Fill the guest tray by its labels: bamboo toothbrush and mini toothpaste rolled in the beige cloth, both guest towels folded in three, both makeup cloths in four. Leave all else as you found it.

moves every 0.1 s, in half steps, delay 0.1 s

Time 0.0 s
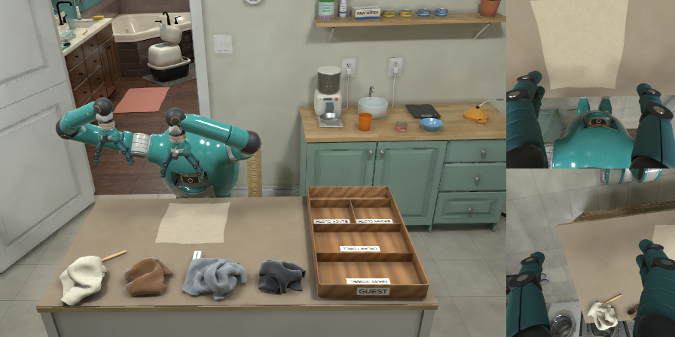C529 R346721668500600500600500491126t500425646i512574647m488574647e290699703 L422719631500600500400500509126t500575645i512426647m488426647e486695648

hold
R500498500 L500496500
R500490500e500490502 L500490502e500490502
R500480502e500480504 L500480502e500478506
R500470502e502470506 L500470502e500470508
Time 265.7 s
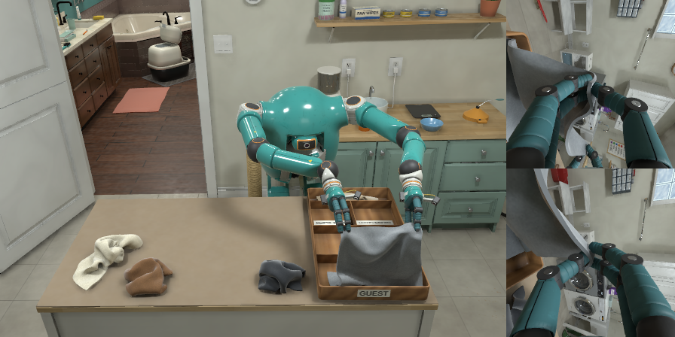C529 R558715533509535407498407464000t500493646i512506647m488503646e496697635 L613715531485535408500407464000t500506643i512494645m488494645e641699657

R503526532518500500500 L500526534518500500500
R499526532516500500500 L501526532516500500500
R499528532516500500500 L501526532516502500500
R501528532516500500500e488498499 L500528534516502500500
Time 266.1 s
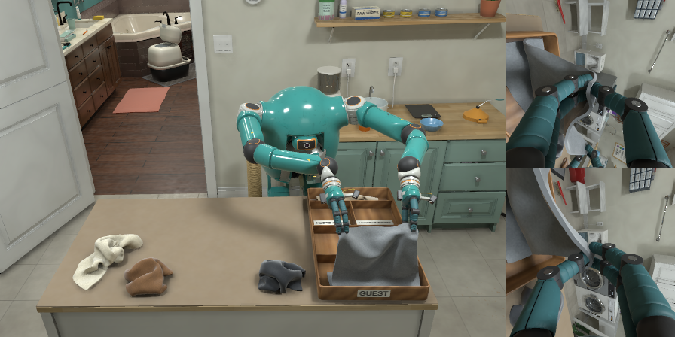C529 R559722541509549413498413451000t500493646i512506647m488503646e492699634 L613722540485548414500413451000t500506643i512494645m488494645e648699660

R502528534516500500500 L500528536516500500500
R500528536516500500500 L500528536516500500500
R500528536516500500500 L502526534516500500500e515490510
R500526534516500500500 L503526532516500500500
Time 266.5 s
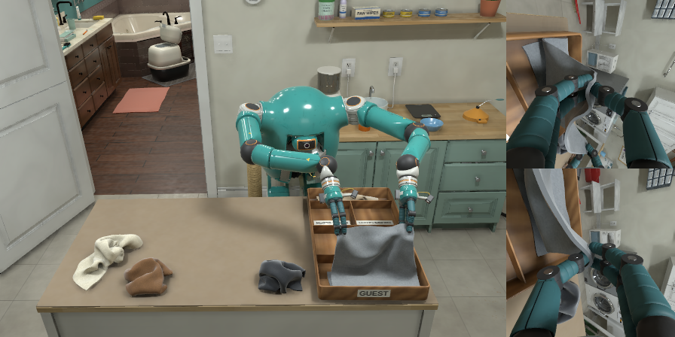C529 R559728549509559419498419441000t500493646i512506647m488503646e489699634 L613728548485558420499419441000t500506643i512494645m488494645e652698663

R501524530514502500500 L501522530514500500500
R501520524510502499500 L501520526512500499500
R502516520510500499500 L502518520510500499500
R500512514508500499500 L500514514508500499500
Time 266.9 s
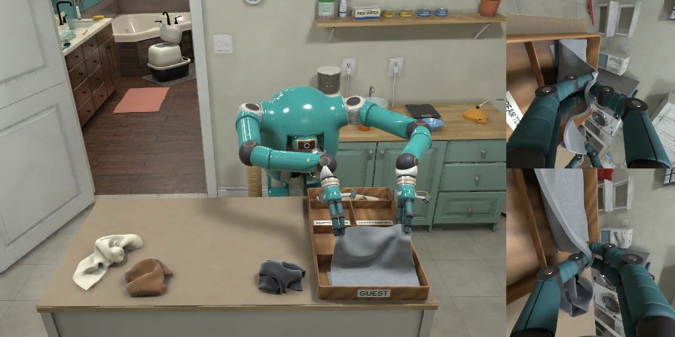C529 R559733555509565424497424435000t500493646i512506647m488503646e488700634 L613732553486565425499424435000t500506643i512494645m488494645e653697665

R501506508504500500500 L499506508
hold
hold
R500500500 L500500500
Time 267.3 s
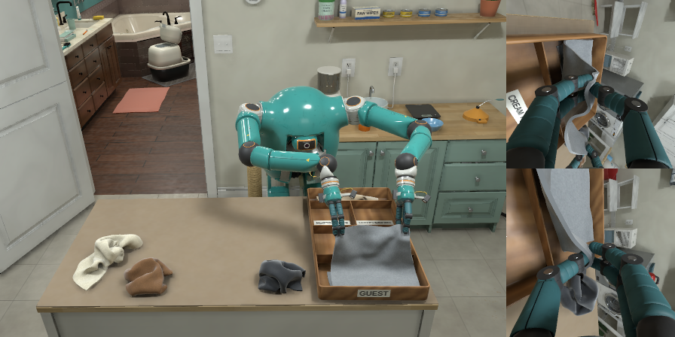C529 R559734556509567426497426433000t500493646i512506647m488503646e488701634 L613734555486567427499426433000t500506643i512494645m488494645e654697665

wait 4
R500498500 L500498500
R500496500 L500496500
Re496504496 Le504508498
Re495512491 L500498500e506516497
